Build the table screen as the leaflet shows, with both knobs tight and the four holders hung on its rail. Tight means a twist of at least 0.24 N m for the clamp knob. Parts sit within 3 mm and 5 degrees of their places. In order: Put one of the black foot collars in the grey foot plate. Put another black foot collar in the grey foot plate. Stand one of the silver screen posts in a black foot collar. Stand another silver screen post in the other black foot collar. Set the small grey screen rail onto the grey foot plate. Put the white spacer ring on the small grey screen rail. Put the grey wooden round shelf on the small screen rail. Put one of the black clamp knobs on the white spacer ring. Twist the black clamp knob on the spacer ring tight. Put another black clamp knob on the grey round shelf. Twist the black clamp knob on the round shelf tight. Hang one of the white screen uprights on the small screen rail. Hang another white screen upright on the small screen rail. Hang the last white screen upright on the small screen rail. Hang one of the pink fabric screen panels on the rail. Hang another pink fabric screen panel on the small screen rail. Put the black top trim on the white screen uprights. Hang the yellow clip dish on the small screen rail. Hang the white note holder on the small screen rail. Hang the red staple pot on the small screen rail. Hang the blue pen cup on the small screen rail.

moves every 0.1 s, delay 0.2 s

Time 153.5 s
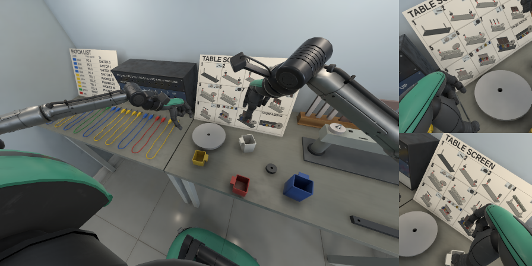C548 R529574341477597504522501598039t515510624i515584626m506544575r490540566l478539560e590560258 L476596356527595489447505415039t515491624i515416626m506456575r490460566l479461560e384536289 E525538

R488516509 L502506499497491498500
R492519504 L502506498497491498500
R497523502 L502506498498490498500
R499529500501499501500 L503506498498490497500
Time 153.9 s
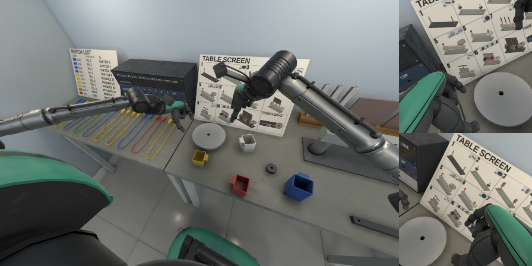C548 R522579346476597504520500598039t515510624i515584626m506544575r490540566l479539560e584561262 L477599356532594489457504410039t515491624i515416626m506456575r490460566l479461560e384536289 E525538

R500534499e502513491 L503506499498491497500
R499535499e501512492 L502506499498492498500
R500533499e500511493 L501505499498493498500
R500527499 L501504499498494499500
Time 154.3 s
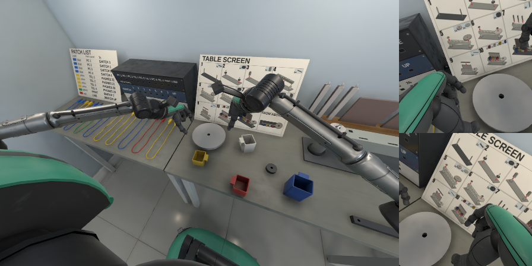C548 R521591347476597505519500598039t515510624i515584626m506544575r490540566l479539560e584566259 L478602356537592491472502404039t515491624i515416626m506456575r490460566l479461560e385537290 E525538

R500519499 L501502499499496499500
R499509500 L500501500
L500500500500499500500
hold
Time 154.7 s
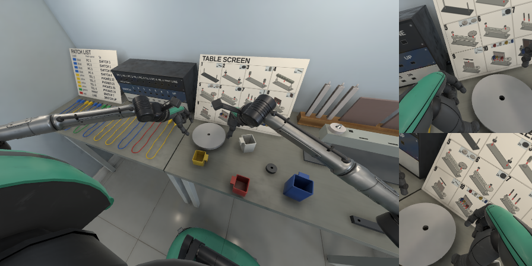C548 R521602347476597505519500598039t515510624i515584626m506544575r490540566l479539560e583570257 L479603355540591492480500402039t515491624i515416626m506456575r490460566l479461560e385538290 E525538

hold
hold
hold
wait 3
L500501500
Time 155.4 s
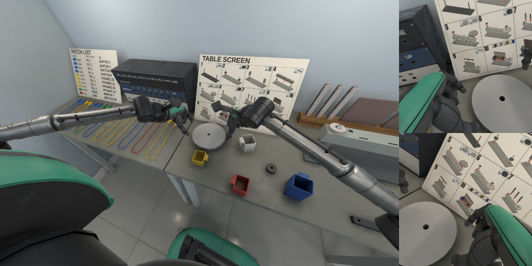C548 R520603347476597505519500598039t515510624i515584626m506544575r490540566l478539560e583570256 L479603355540591492481500402039t515491624i515416626m506456575r490460566l479461560e385539290 E525538

R500502500 L500503499
R500504500 L500505499
R499506500 L500505500
R499506500 L500506500
R499506500 L500506500
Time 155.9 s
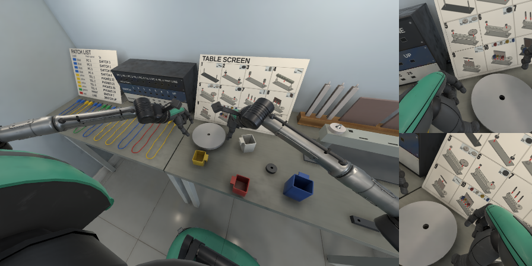C548 R520604347476597505519500598039t515510624i515584626m506544575r490540566l479539560e583571256 L479604355540591492481500402039t515491624i515416626m506456575r490460566l479461560e385539290 E525538

R499506500 L501506500
R499506500 L501506500
R499506500 L501506499
R499506501 L500506499
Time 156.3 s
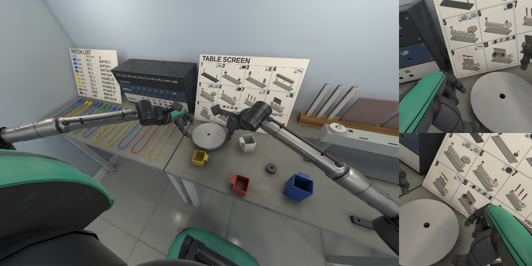C548 R520607347476597505519500598039t515510624i515584626m506544575r490540566l479539560e583572256 L479607355540591492481500402039t515491624i515416626m506456575r490460566l479461560e386540291 E525538

R499506501 L501505500
R499505501500501499500 L501505500
R500505500 L501505500
R499505500500500500500 L501506500
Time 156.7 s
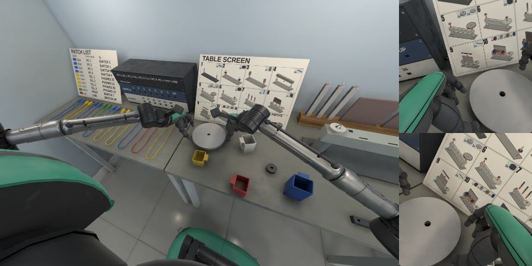C548 R519610348476597505519500598039t515510624i515584626m506544575r490540566l478539560e582573256 L479610355540591492481500402039t515491624i515416626m506456575r490460566l479461560e386542291 E525538

R499506500 L502505500
R498506500 L502505500
R498505500 L502505500
R497504500 L501505500
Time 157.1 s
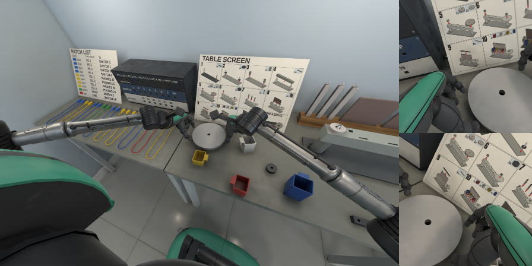C548 R519612348476597505519500598039t515510624i515584626m506544575r490540566l479539560e581573256 L480612355540591492481500402039t515491624i515416626m506456575r490460566l479461560e387543291 E525538

R498504500 L501504500
R499503500
hold
hold
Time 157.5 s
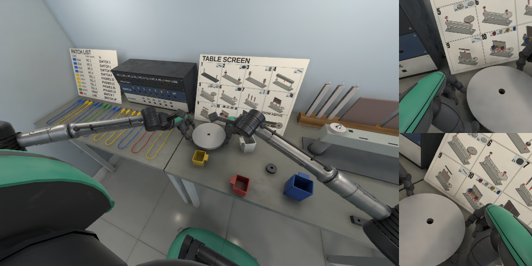C548 R518614348476597505519500598039t515510624i515584626m506544575r490540566l479539560e580574256 L480614355540591492481500402039t515491624i515416626m506456575r490460566l479461560e387545292 E525538

hold
R498499500 L501500499
R497499501 L503500499
R496500501 L504500499
R496500501 L505499499
R495500500 L504499499
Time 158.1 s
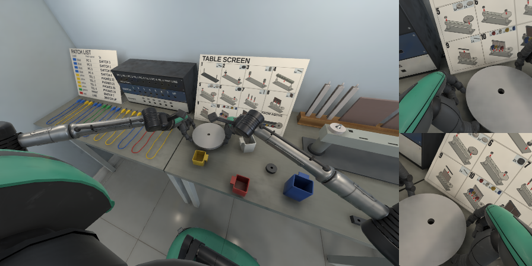C548 R518614348476597505519500598039t515510624i515584626m506544575r490540566l479539560e579574256 L481614355540591492481500402039t515491624i515416626m506456575r490460566l479461560e387546292 E525538

R495499500 L505499499t501500500
R495499500 Lt502500500
hold
Rt502504500i501497500m500500499r500500499 Lt503494500i501506500m500500499r500500499l500500499
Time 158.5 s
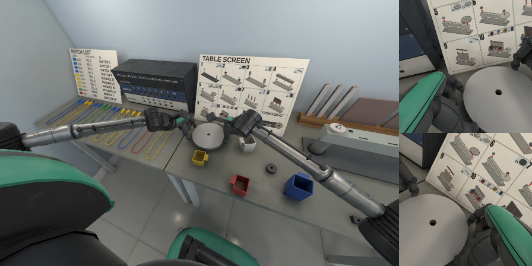C548 R517614349476597505520500598040t513509624i514585626m506544575r490540566l479539560e579574256 L482614355540591492481500402040t513491624i515415625m506456575r490460566l479461560e388547292 E525538

R496499500t503511500i502491500m500500497r500500497l500500498 L503499498t503489500i502510500m500500497r500500497l500500497
Rt503517499i502485499l501500497 L504499498t503486499i502513499l501500497
Rt504515499m500500497r500500497 L504500498500501499500t503489500i502511500m500500497r500500497
Rt505508500i502492500m500500497r500500497l501501497 Lt504493500i502507500m500500497r500500497l501499497
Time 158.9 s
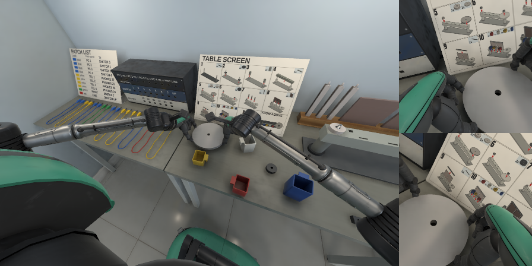C548 R516614349477597505520500598038t511511624i514584625m506544573r490540564l478539558e578574257 L482614355539592492481500402039t512490624i514416625m506456573r490460564l479461558e388547293 E525538

R495499500t505503500i502497500m500500497 Lt505496500i502504500m500500497
Rt505501500i501499500m500500497r500500497l500500498 Lt505498500i502503500m500500497r500500497l500500498
Rt505499500i501500500m500500497l500500498 Lt505499500i502502500m500500497r500499498l500499499
Rt505498500i501501500r499501498 Lt504500501i501501501m500500499r500498500l500499500
R495498500i502502500m500500501r499501500l500500501 L504498499m500500502r500499501l500500501
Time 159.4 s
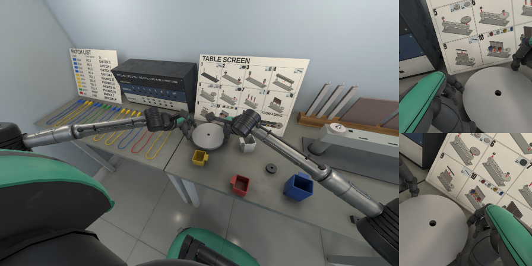C548 R516614349477597505520500598033t510515624i514582625m506544568r491540561l479540555e578574257 L482614355540591492481500402037t511489624i514416625m506456569r490460561l479460555e388547293 E525538

R496497500t506499501m500500502r500500502l500500502 L504497499i501501500m500500503r500500502l500501502
R496495500t506499501m500500503r500500503l500500503 L504495498t505498500i502503500m500500503r500500502l500501502
R496493500m500500503 L504494498t505493500i502507500m500500501
R496492500i501500500r500500502 L504492498t505488500i502512500m500500498r500499498l500499499
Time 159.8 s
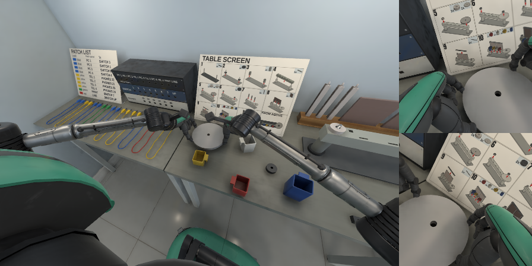C548 R516614349477597505520500598038t510511624i514585625m506544568r490541560l479540555e578574257 L483614355540591492481500402040t510491624i514415626m506456569r490459561l479460555e388547293 E525538

R496491500t505503500i501498500m500500502l501499501 L504492498t505489500i502511500m500500497l501499498
R495491500t506506500i502495500m499500500l501500500 L504492498t505492500i502508500m500500497r500500497l501499498
R495491499t507511500i502490500m500500497r500501498l500500498 L504492499t505496500i502504500m500500497r499500497l500499498
R495492499t507510500r500500497l500500498 L504492499t505498500i501503500m500499498r499499498
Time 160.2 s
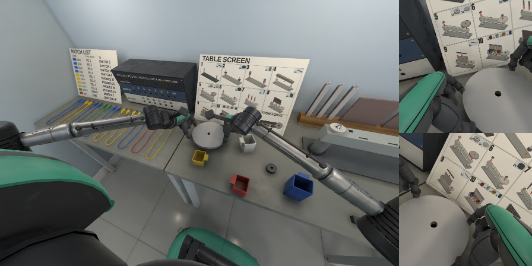C548 R516612349477597505520500598041t509509624i514586625m506544571r490541563l478540557e578574257 L483612355540591492481500402037t510489624i514417625m506456569r490459561l478460556e388546292 E525538

R495492500t507508501i502493501m500500497r500500497l500500498 L504493498t506499500i502502500r500499500
R495494500t506505501i502495501m500500497r500500497l501501498 L504495498t506500500i502501500m500500502r500500502l501501501
R496495500t506504501i502496501 L504496498i502500500m500501503r500501503l501501502
R496496500t506508500i502492500m500500499r500501499l500501499 L504497498t506500501m500501504r500501503l501501503
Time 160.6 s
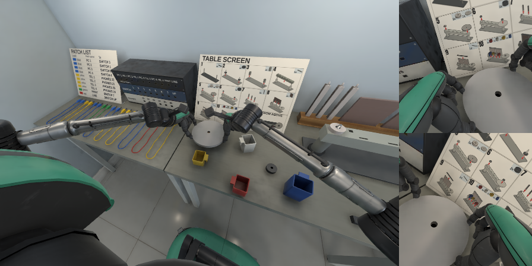C548 R516609349477597505520500598040t509510624i514586625m506544568r490541561l479540555e578573258 L483609355540592492481500402037t509489624i513417625m506456566r490458558l478459553e388545292 E525538

Rt506515499i502486499 Lt506500501
Rt507523497i503478498m500501499r499501499 Lm500500502r500500502l500500502
Rt507520498i503481499m500501498r499501498l500501499 Lm500500502
Rt507512499i503488499m500501498l500501498 L504498498t506494500i502506500m500500501
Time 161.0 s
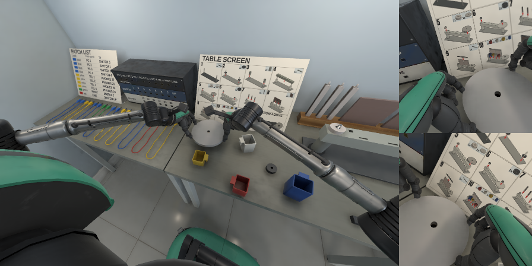C548 R516608349477597505520500598038t509511624i514585625m506544566r490542559l479541553e578573258 L483608355540591492481500402040t510491624i514415625m506457570r490459562l479460556e387544292 E525538

R495494500t507503500i502496500m500500498r500501498 L505495498t506489500i502511500m500500499r500500499l500500499
R495490499t507500501i502499500 L504491498t506485500i503515500m500500497r500500497l500500498
R495484499t506499501i501501500m500500501r500500501l501499500 L504485498m500500497
R495481499t506498501i501502500m500500502r500499502l501499502 L504481498t507488500i503513500m500500497r500500497l501499498
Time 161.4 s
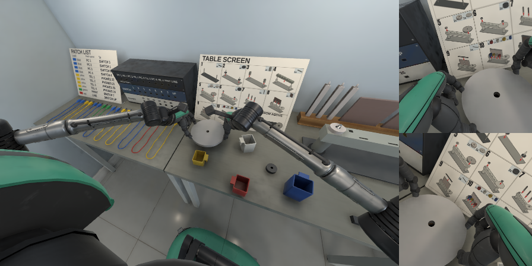C548 R516608349477597505520500598026t509520623i514577625m506545564r490543557l478542552e578572258 L483608355539592492481500402042t509492624i513414625m506457571r490459563l479460557e387544292 E525538

R495477500i501502500m500499504r500499503l501499503 L504478498t507491500i503509500m500500497r500499497l501499498
R496476500t507499500m500499504r500499503l500499503 L504477498t507494500i503506500m500500497l500499498
R496475499500500501500t507503500i502496500m500499504r500499503l500499503 L504476498500502499500t506496500i502504500m500499498
R496476497500502501500m500500503r500499503 L504476498t506498500i502504500m500499500
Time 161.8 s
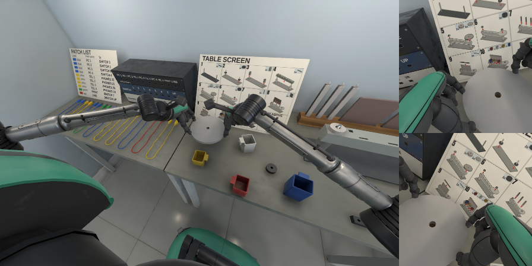C548 R516601349477597505520500598032t508515624i514581625m506544566r490542559l479541553e579571259 L483601355540592492481500402036t509488624i513417625m506457567r490459559l479459554e386541292 E525538

R496476496500503501500i501496500m500500503l501500502 L504476498500503499500i502503500m500500502r500500502l500501501
R497475495500503500500r500500502 L505476497500505499500t506498500i501502500m500500503r500501503l500501502
R497475493500503500500i501497500l500500501 L506476496500505499500t506499501m500500504r500501503l501501503
R498476491501504500500m500500501l500499501 L506477495500505500500r500501503
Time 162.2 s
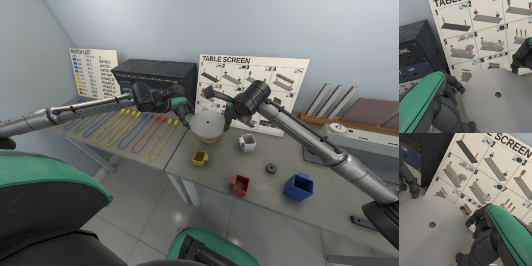C548 R516592348476597505523500597033t509514624i514581625m506543570r490541562l479540556e579568261 L483592355540591492479500402038t509489624i514416625m506456566r490458558l478459553e386538291 E525538

R498477489501504501500r500500501 L507477493500505500500i502502501m500500503l500501502
R499477488500504501500m500500501l500500501 L507477492499505499500i502502500r500500502
R499479489499503501500t506503501 L507479491499504499500t506499500i502502500m500501502l500500502
R499481490500503500500 L507482492500504499500t506495500i502506500l500500501
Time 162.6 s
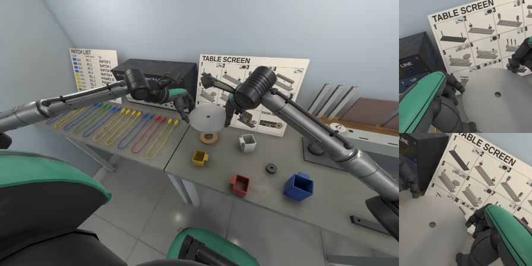C548 R517583345477597508528499596033t509514624i514581625m506543572r490541564l479539558e580566262 L484583354538592489473500404039t509490624i513416625m506456570r490459562l479460556e385537291 E525538

R499485492500502500500 L506486493t506494500m500500498r500500499l500499499
R499488495 L505489494500502499500t506496500i502505500r500500498
R498493497500501501500 L504494495i502503500
R497497498 Lt506498501
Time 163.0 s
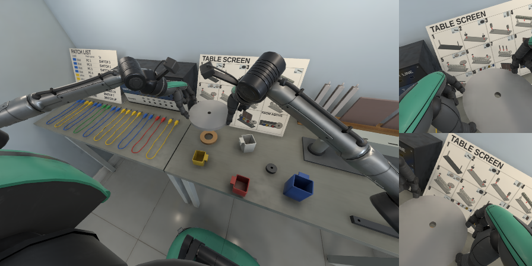C548 R518576341477597508532500595033t509514624i513581625m506543572r490541564l479539558e581564262 L485576351538591487468500405038t509490624i513416625m506457571r490459563l478461557e385535291 E525538

Lm500500501r500500501
Li502502501l501501501
L503499498m500500502
Lr500500501 B500496500
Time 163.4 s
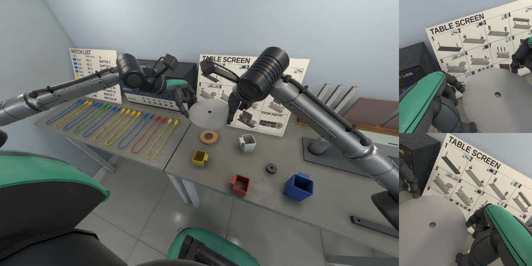C548 R518574340477597508533500594033t508514624i513581625m506543572r490541564l479539558e581564262 L486574351538591487468500405039t509490624i514416625m506456569r490459562l478460556e385535291 E525538

Lt506494500i502506500 B500488500
Lt506490500i502511500m500500498r500500499l500499499 B500478500
Lt506487499i502514499m500500497r500500497l500500498 B500468500
Lt506489500i502511500m500500497l500500498 B500459501
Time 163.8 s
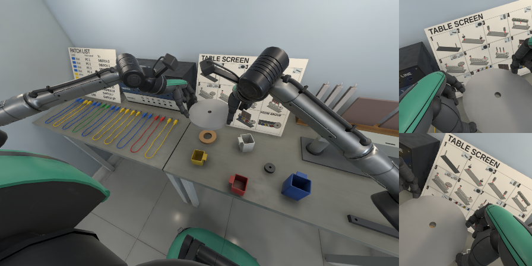C549 R518575341478597508533500594033t508514624i513581625m506543572r490541564l479539558e581563264 L486574352539591487468500405039t509490624i514415625m506456571r490459563l479461557e386535292 E525538

Lt506493500i502508500m500500497r500500497l500499498 B500451501
Lt506495500i502505500m500500497r500500497l500499498 B500444501
Lt506497500i502504500r500499498 B500438500
Lt506498500i502503500m500500501r500499500 B500434500
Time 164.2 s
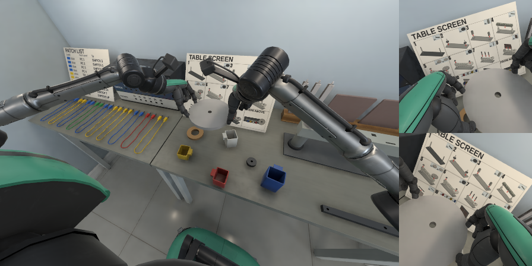C549 R522574334477597508534500594033t508514624i513581625m506543572r490541564l479539558e582563258 L490573345538591487468500405037t509488624i513417625m506456567r490459560l479460554e387534286 E525538

Li502503500m500500502r500500502l500500501 B500430500
Lt506498501i502502500m500500503r500500503l500501502 B500428501
Lt506499501m500500503l500501503 B500427501
Lm500500503r500500502 B500429501
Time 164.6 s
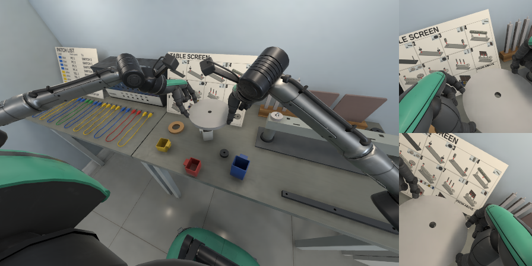C548 R522574334477597508533500594033t508514624i513581625m506543572r490541564l479539558e582563259 L490574345538591487468500405038t509489623i513416625m506456568r490459560l479460554e386534286 E525538

Li502502500r500501502 B500431501
Lm500500502l501500501 B500435501
Lr500500502 B500440500
Li502502501l500500501 B500447500
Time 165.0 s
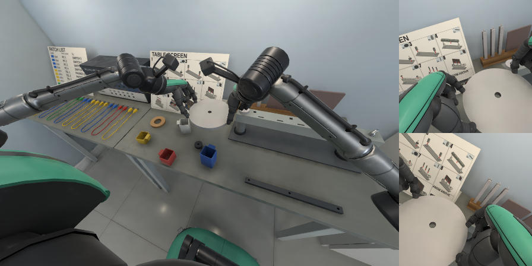C549 R522575334477597508533500594033t508514624i513581625m506543572r490541564l479539558e582564258 L490574345538592487468500405039t509490624i514416625m506456571r490459563l478461557e386535286 E525538

Lm500500501 B500454500
Lt506499500l500500501 B500463501
Lt506497500i502504500 B500472500
Lt506492500i502509500m500500498r500500498l500500499 B500482500
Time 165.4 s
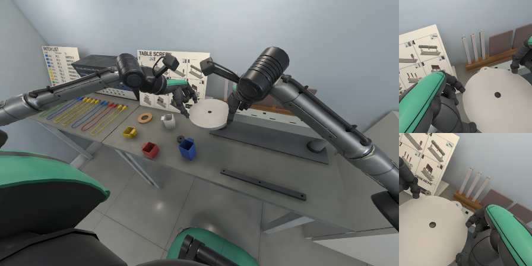C548 R519574335477597508533500594033t508514624i513581625m506543572r490541564l479539558e580563259 L487573346538592487468500405039t509490624i514415625m506456572r490459564l479461558e384534287 E525538

Li502509500m500500497r499500497l500500497 B500491500
Lt506493501i502507500m500500497
Lt506495501i502505500m500500497r500500497l501499498
Lt506496500i502504500r500499498
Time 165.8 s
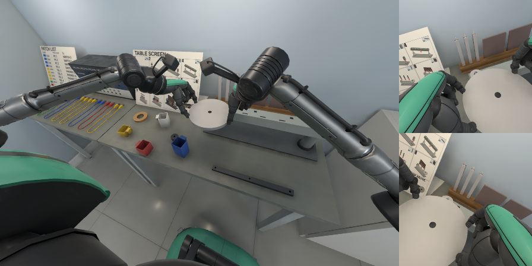C549 R514578337477597508533500594033t508514624i513581625m506543572r490541564l479539558e577567261 L482577348538592488468500405038t510490624i514416625m506456570r490459562l478461556e381538288 E525538

Lt506497500i502503500m500500499r500499500
Lm500500501r500500501l500500501
Lm500500502r500501502
Lt505498500i501503500m500500502l500501502
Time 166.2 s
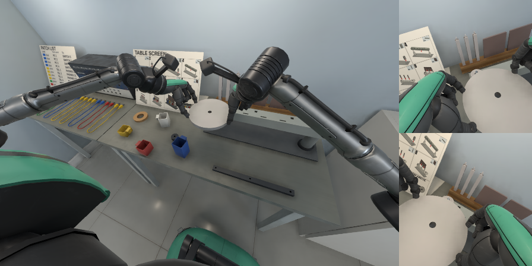C549 R514578337477597508533500594033t508514624i513581625m506543572r490541564l479539558e578567260 L482577348538591487468500405039t510490624i514415625m506456568r490458561l479460555e382538288 E525538

Lm500500502r500500502
hold
Lt506498501i502502501m500500502r500500501l500500501
E493498
Lr500500501 E470492
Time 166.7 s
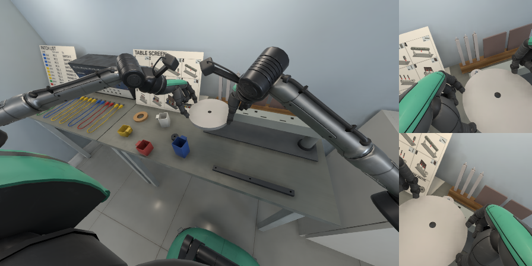C549 R514578337477597508533500594033t508514624i513581625m506543572r490541564l479539558e578567260 L482578348538591487468500405040t509491623i513415625m506456571r490459563l479461557e382538288 E525538

E437484
E406477
E391474
E397475
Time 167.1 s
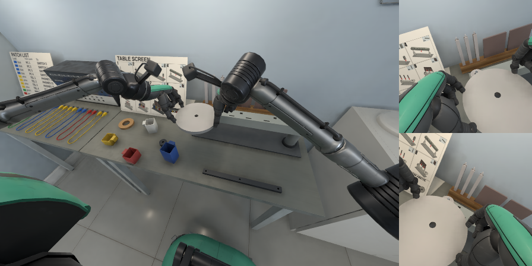C548 R507575337477597506525500597033t508514624i513581625m506543572r490541564l479539558e577564266 L474574345539591491477500403040t509491624i513415626m506456572r490459564l478461558e380535276 E517536

E425482
hold
hold
hold
